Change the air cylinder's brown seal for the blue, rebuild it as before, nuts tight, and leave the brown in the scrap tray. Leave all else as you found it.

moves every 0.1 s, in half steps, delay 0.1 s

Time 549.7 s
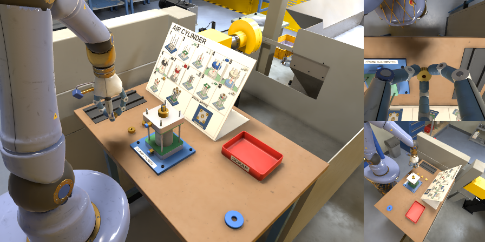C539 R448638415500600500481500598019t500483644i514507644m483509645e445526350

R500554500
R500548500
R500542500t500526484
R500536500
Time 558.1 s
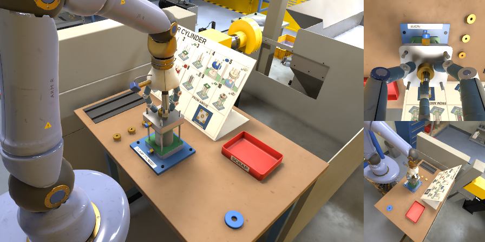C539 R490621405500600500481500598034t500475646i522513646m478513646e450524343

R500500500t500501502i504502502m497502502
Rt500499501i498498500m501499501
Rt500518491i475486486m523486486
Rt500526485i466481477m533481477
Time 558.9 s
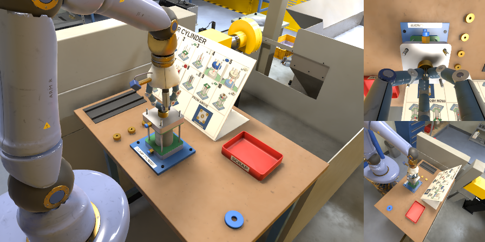C539 R491620405500600501481499598001t500492639i509508641m495502638e450524343

Rt500501501i493491497m504499500
R488510495t500497503i506493504m498502503
R490506497t500495504i509496505m496504504
R492506497t500494504i509497504m496504504
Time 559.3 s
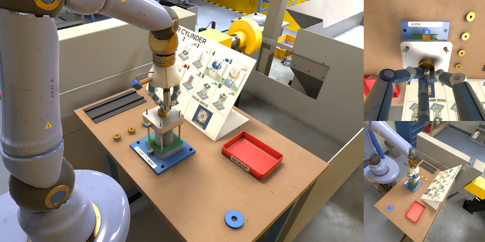C539 R491619405501600500481500598003t500490641i503510641m492503641e450524343

R492504497t500494503i509496503m496503502
R494502497t500495503i507497503m496503503
R498500500t500494503i506500503m494504503
R500496500t500495502i506502503m494504503
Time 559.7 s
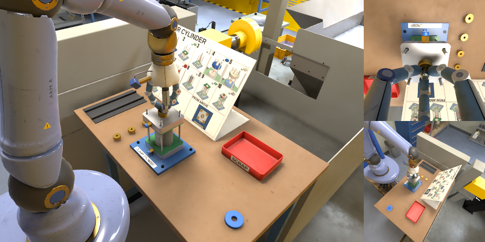C539 R490619405500600500481500598014t500483645i513508644m488507644e449524343

R500492500
R500500500
hold
hold
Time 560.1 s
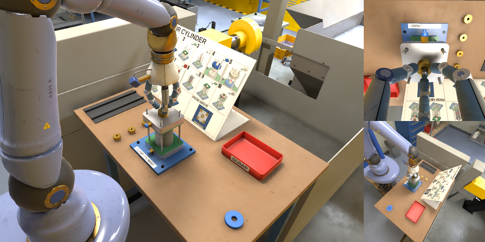C539 R490618405500600500481500598025t500479647i518510647m482510647e449524342

hold
R500500500
Rt500497500i503502500m497502500
Rt500491500i508505500m492505500
hold
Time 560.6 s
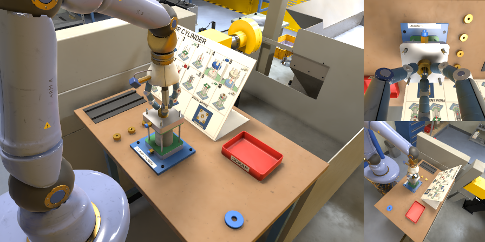C539 R490618405500600500481500598028t500477647i519511647m481511647e450524343

hold
hold
hold
hold
hold
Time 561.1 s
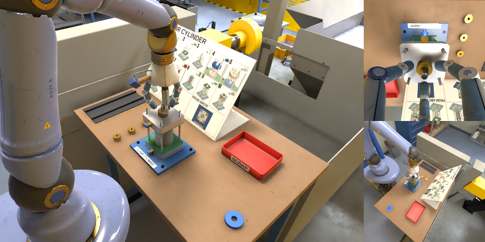C539 R490618405500600500481500598043t500470647i526515647m474515647e450524343

hold
R500502500
R500504500
R500506500
R500508500
R500510500
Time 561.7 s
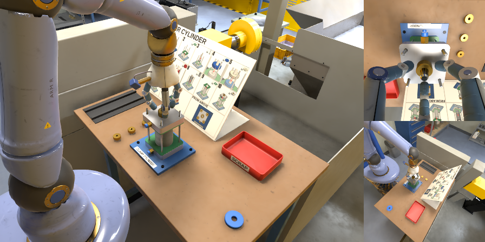C539 R490620405500600500481500598043t500470647i526515647m474515647e450524343

R502512498
R500510498
R500508498
R500508500
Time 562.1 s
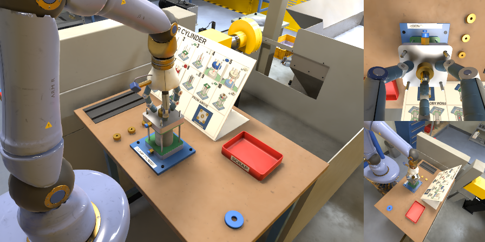C539 R490622405500600500481500598043t500470647i526515647m474515647e450525344

R500506500
hold
hold
hold
hold
R500504500
R500500500
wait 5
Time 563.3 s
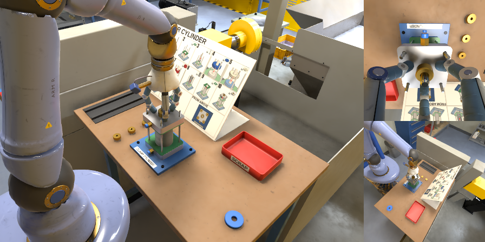C539 R490622405500600500481500598044t500470647i526515647m474515647e450525344

Rt500505500i496498500m504498500
Ri495497500m504497500
Rt500505500m504497500
Rt500505500i495497500m505497500
Rt500501499i498499499m502499499
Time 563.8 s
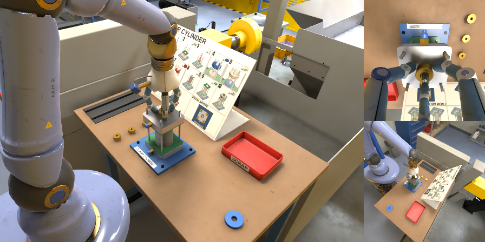C539 R490622405500600500481500598033t500476647i521512647m479512647e450525344

Rt500505498i494496497m506497497
Rt500501500i499499500m501500500
Rt500504499i495497498m505497498
Rt500508497i490494496m509495496
Rt500511496i486492494m513493494
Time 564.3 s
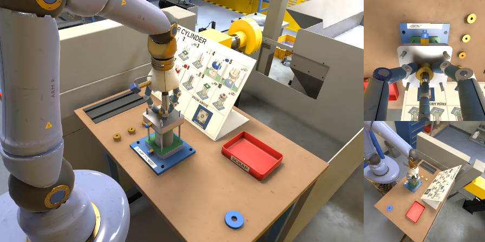C539 R490622405500600500481500598027t500479646i519511646m482510645e450525344

hold
R498504498
Ri489492495
hold
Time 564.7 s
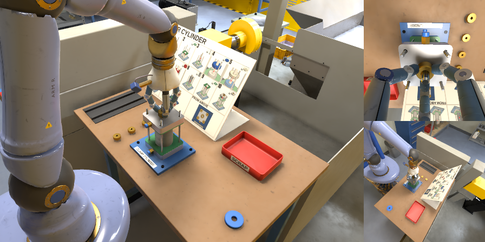C539 R491622405500600500481500598020t500483645i516512645m486509644e450525343

hold
hold
hold
hold
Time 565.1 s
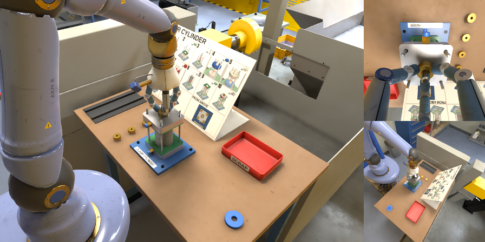C539 R491621405500600500481500598019t500484644i516512646m486509643e450524343

hold
Rm508495497
hold
hold
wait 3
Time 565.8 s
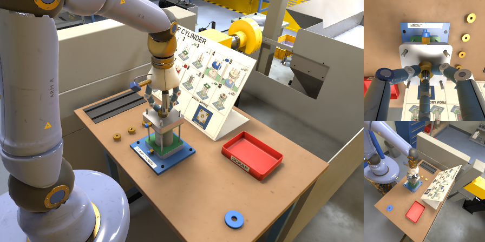C539 R491621405501600500481500598019t500484643i516512646m486509644e450524343

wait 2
R498508500t500503499i493494497m505497498
R498502500t500501500i499499500m501499500
R498496500t500499500i501500500m499500500
R498500502t500494502i504502501m496502501
R500494502t500490502i507503501m492504501
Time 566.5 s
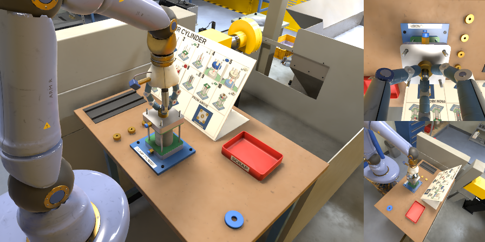C539 R490619405500600500481500598022t500483644i517513646m485509644e450524343

R502488502t500488502i509503501m490506502
R502486500t500491502m491505502
R500490500t500494501
R500494500t500497501i502500500
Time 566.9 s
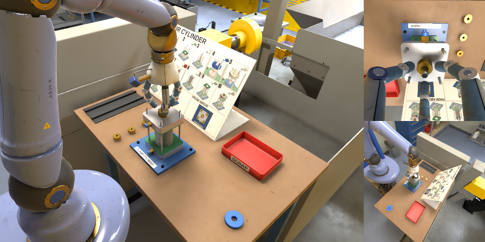C539 R490617405500600500481500598043t500471646i526516647m475515646e449524342

hold
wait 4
R500498500
hold
hold
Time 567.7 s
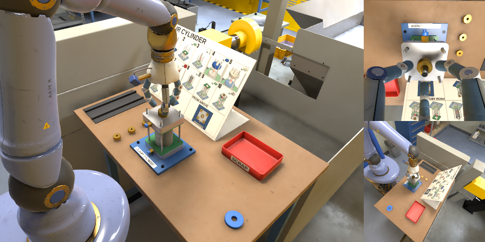C539 R490617405500600500481500598045t500469647i526515647m474515646e449524342

hold
Rt500495500i505503500m495503500
Rt500489500i510506500m490506500
Rt500484500i514508500m486508500
Rt500483500i515509500m484509500
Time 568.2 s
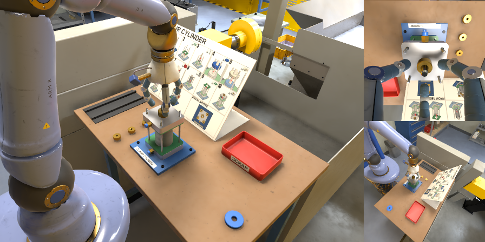C539 R490617405500600500481500598065t500459647i535520647m465520647e449524342

Rt500483500i516509500m484509500
Rt500483500i516509500m484509500
Rt500482500i516509500m484509500
Rt500487500i512507500m488507500
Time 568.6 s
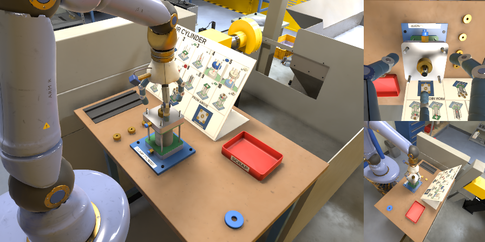C539 R490617405500600500481500598110t500436647i554531647m446531647e449524342

Ri507504499
hold
hold
hold
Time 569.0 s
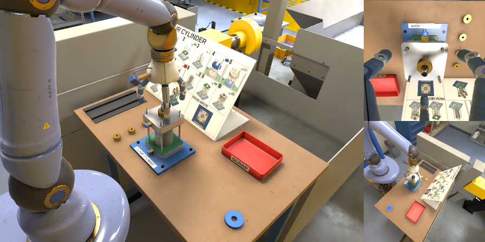C539 R490617405500600500481500598125t500429647i561535646m439535647e449524342

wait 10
R500502500
R500506500
R500510500
R500510498
